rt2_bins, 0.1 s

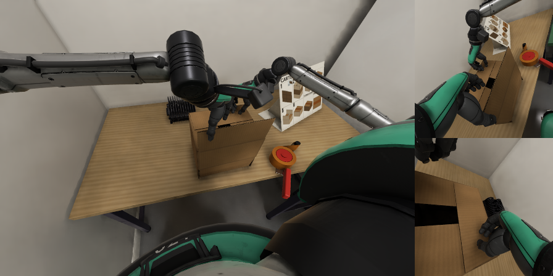R 462 -326 1038, 1 0 -100, 74 67 1, 12, tips 15 33 124, 21 60 125, 4 60 125, -13 61 121, -28 63 109. L 331 -169 1132, 0 0 -100, -66 75 0, 75, tips 15 -2 125, 21 -91 125, 4 -92 125, -12 -93 122, -28 -92 108. Base. Camera 84 -30 1409, 59 -26 -76, -39 -92 1

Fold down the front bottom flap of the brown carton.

0 128 128 128 128 128 128 255 129 134 126 127 126 127 128 126 128 128 128 128 128 128 128 138 127 126 128 128 128 56 128 128 128 128 128 128 128 128 128 128 128 128 128 128 128 128 128 128
